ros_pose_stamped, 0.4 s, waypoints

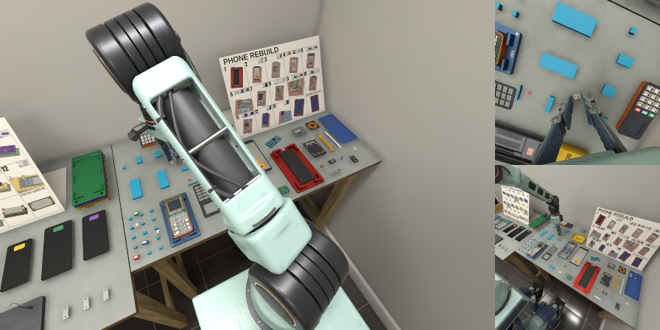R 589 105 26, 0 0 -100, 81 59 -1, 24. Base. Camera -12 101 660, 55 -28 -78, -45 -89 0
pose: {position: {x: 0.5894, y: 0.1055, z: 0.0256}, orientation: {x: -0.452, y: -0.892, z: 0.003, w: 0.001}}
gripper: {position: 0.0236}
base: {forward: 0.0000, left: 0.0000, turn_left: 0.000}

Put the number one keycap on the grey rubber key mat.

pose: {position: {x: 0.5889, y: 0.1057, z: 0.0236}, orientation: {x: -0.452, y: -0.892, z: 0.001, w: -0.002}}
gripper: {position: 0.0206}
base: {forward: -0.0001, left: 0.0001, turn_left: 0.000}
